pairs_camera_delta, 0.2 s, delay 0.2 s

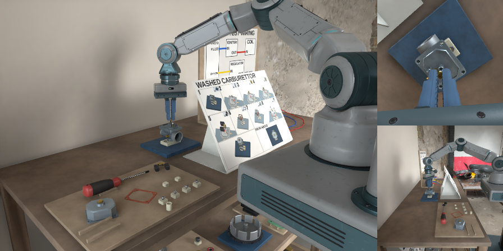R -65 -33 1083, 0 96 29, -97 7 -21, 6. Base. Camera 407, 0 -96 -30

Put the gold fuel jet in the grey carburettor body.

position x=-1 y=+5 z=+2 rotation rx=+0.0 ry=+0.1 rz=+0.0 grip=-6 | base forward=+0 left=+0 turn_left=+0.0
